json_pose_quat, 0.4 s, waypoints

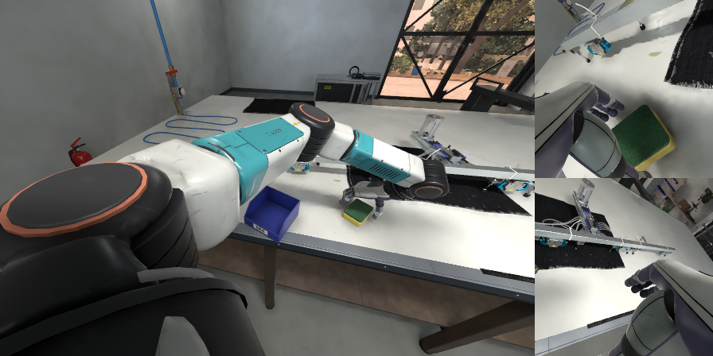R 623 9 346, 0 0 -100, 100 0 0, 93, tips 15 -10 122, 21 103 119, 4 105 123, -13 105 119, -28 101 98. L 588 262 42, -1 0 -100, 17 -99 0, 88, tips 15 4 122, 21 -99 121, 4 -101 123, -12 -100 120, -28 -98 100. Camera 97 73 500, 41 67 -62, 85 -53 0
{"right": {"position": [0.623, 0.009, 0.346], "rotation": [0.000, -0.707, -0.707, 0.000], "gripper": 0.093, "thumb": [0.015, -0.010, 0.122], "index": [0.021, 0.103, 0.119], "middle": [0.004, 0.105, 0.123], "ring": [-0.013, 0.105, 0.119], "little": [-0.028, 0.101, 0.098]}, "left": {"position": [0.588, 0.262, 0.042], "rotation": [0.000, 0.996, 0.085, -0.003], "gripper": 0.088, "thumb": [0.015, 0.004, 0.122], "index": [0.021, -0.099, 0.121], "middle": [0.004, -0.101, 0.123], "ring": [-0.012, -0.100, 0.120], "little": [-0.028, -0.098, 0.100]}}

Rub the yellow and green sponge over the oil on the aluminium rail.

{"left": {"position": [0.588, 0.262, 0.025], "rotation": [0.000, 0.996, 0.084, -0.003], "index": [0.021, -0.098, 0.120], "middle": [0.004, -0.100, 0.123], "little": [-0.028, -0.098, 0.101]}}
